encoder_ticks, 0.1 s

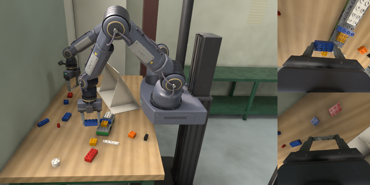R joints -23 66 -40 68 19 56 16, 602 -167 917, 0 0 -100, -39 -92 0, 79. L joints 0 45 2 110 -42 32 -45, 437 179 880, 1 0 -100, -99 -11 -1, 63. Torso joints 592. Base. Camera 272 997 1439, -7 -90 -43, -100 6 4
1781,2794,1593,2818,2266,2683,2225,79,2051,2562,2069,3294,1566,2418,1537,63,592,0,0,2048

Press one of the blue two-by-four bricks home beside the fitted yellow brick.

1781,2795,1593,2818,2266,2683,2225,69,2034,2541,2049,3385,1505,2365,1522,53,592,0,0,2048
